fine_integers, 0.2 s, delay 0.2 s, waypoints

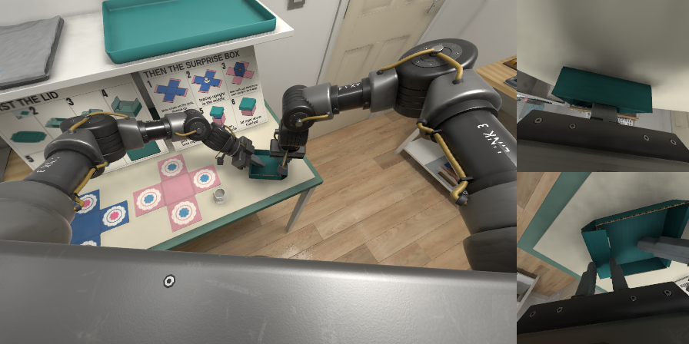R 529 -66 55, 26 0 -97, 0 100 1, 24. L 524 18 23, -1 -72 -69, 100 -1 0, 0. Base. Head 3 59. Camera 114 4 634, 52 3 -85, 6 -100 0
52893,-6553,5549,74,28764,64,2421,52436,1769,2309,17582,17393,-7439,0,0,0,0,600,10244

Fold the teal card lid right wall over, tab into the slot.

53080,-6635,7079,28,28816,-33,2377,52437,1877,1460,17804,17490,-7354,47,-2,0,-1,581,10241
